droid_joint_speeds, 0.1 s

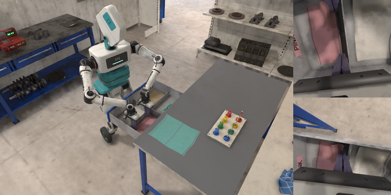R joints 74 26 -98 80 -106 70 -44, 520 -122 717, 9 2 -100, -97 -22 -9, 2. L joints 89 10 -122 82 88 -58 -3, 482 49 716, 9 2 -100, -97 -22 -9, 2. Torso joints 321. Base. Camera 1466 -680 2052, -59 44 -67, 61 79 -2

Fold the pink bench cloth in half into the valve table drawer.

[0.03, -0.05, -0.01, -0.05, 0.08, 0.13, -0.03, 0.99, 0.01, 0.09, 0.03, 0.11, 0.02, 0.05, -0.01, 0.99, 0.000, 0.000, 0.000, 0.00]
